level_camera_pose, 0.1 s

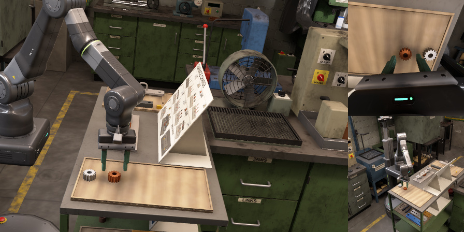R -99 678 1077, 0 100 0, -98 0 -20, 56. Base. Camera 737, 5 41 91, 99 -13 0
R475670519500600500402500480056 B500500500

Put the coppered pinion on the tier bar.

R475671519
